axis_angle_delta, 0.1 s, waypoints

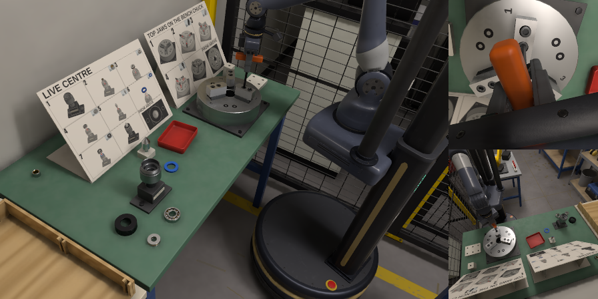R 431 199 211, 0 1 -100, -66 75 0, 20. Base. Camera -291 1123 863, 47 -57 -67, -70 -71 11

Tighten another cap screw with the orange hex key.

position: -0.1 0.1 0.8; rotation: -0.01 -0.02 1.00 24.9; gripper: 0.0
base: 0.0 0.0 0.0
